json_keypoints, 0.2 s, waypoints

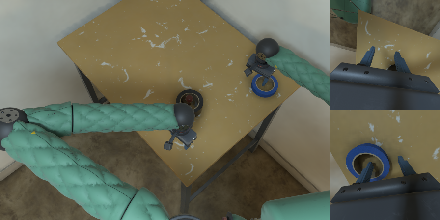R 831 -43 23, 0 0 -100, 56 83 0, 70. L 477 274 121, 0 0 -100, 65 76 0, 54. Camera -6 259 1320, 45 6 -89, 7 -100 -3
{"right": {"points": [831.6, -42.6, 142.8, 806.1, -79.9, 22.8, 856.8, -5.6, 22.7]}, "left": {"points": [477.0, 274.2, 241.4, 501.3, 302.3, 121.4, 453.0, 245.7, 121.4]}}

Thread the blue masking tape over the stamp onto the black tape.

{"right": {"points": [830.6, -42.5, 134.0, 805.3, -79.9, 14.1, 856.1, -5.5, 14.0]}, "left": {"points": [477.0, 274.1, 241.4, 501.3, 302.3, 121.4, 453.0, 245.7, 121.4]}}
